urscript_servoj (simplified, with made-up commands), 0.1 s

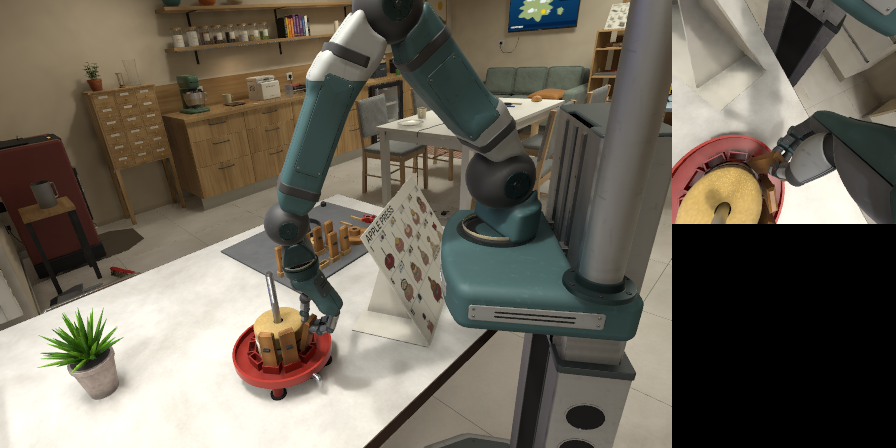R joints -25 28 126 34 -144, 404 124 153, 48 -17 -86, -86 12 -50, 8, tips 16 35 125, 24 59 125, 7 58 125. Torso joints 728. Base. Camera 153 719 656, 26 -87 -42, -96 -25 -9
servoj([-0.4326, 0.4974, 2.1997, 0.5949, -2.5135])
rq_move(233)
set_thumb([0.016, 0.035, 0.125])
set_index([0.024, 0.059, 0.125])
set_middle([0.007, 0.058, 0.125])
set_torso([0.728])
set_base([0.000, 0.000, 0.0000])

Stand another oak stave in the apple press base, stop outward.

servoj([-0.4320, 0.5196, 2.1934, 0.5820, -2.5158])
rq_move(255)
set_thumb([0.017, 0.043, 0.122])
set_index([0.023, 0.054, 0.124])
set_middle([0.006, 0.054, 0.123])
set_base([0.000, 0.000, 0.0004])
